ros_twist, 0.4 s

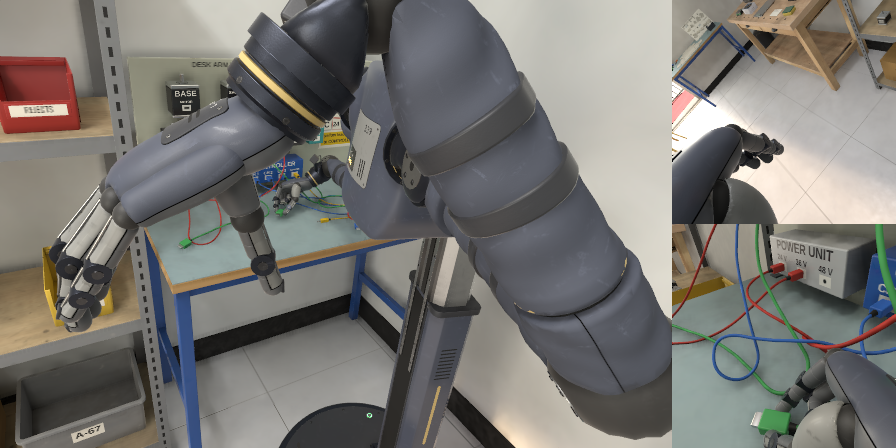R 186 -575 24, 38 54 -75, 82 -58 0, 6, tips 15 33 124, 15 62 126, 6 45 63, -10 41 57, -22 41 51. L 389 469 482, 0 0 -100, -100 0 0, 96, tips 15 12 123, 21 -106 124, 4 -106 125, -13 -107 122, -28 -104 102. Base. Camera 360 731 666, -24 -86 -46, -97 22 9

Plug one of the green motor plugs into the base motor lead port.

right_twist: {linear: {x: -0.003, y: 0.004, z: 0.206}, angular: {x: 0.01, y: 0.00, z: -0.29}}
right_gripper: {position: 0.000}
right_thumb: {thumb_x: -0.001, thumb_y: 0.004, thumb_z: -0.001}
right_index: {index_x: 0.000, index_y: -0.004, index_z: -0.001}
right_middle: {middle_x: 0.000, middle_y: 0.002, middle_z: -0.003}
right_ring: {ring_x: 0.000, ring_y: 0.006, ring_z: -0.003}
right_little: {little_x: 0.000, little_y: 0.000, little_z: 0.000}
left_twist: {linear: {x: 0.000, y: 0.000, z: 0.000}, angular: {x: 0.00, y: 0.00, z: 0.00}}
left_gripper: {position: 0.096}
left_thumb: {thumb_x: 0.000, thumb_y: 0.000, thumb_z: 0.000}
left_index: {index_x: 0.000, index_y: 0.000, index_z: 0.000}
left_middle: {middle_x: 0.000, middle_y: 0.000, middle_z: 0.000}
left_ring: {ring_x: 0.000, ring_y: 0.000, ring_z: 0.000}
left_little: {little_x: 0.000, little_y: 0.000, little_z: 0.000}
cmd_vel: {linear: {x: 0.000, y: 0.000}, angular: {z: 0.000}}
